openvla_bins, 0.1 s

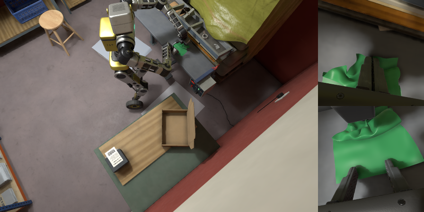R 154 -516 1718, 45 -13 89, 68 69 -24, 50. L 244 -583 1740, 23 13 97, 65 72 -25, 2. Base. Camera 2233, 0 -33 -95

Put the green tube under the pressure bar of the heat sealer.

128 128 127 128 128 128 117 129 126 125 132 134 126 0 128 128 128
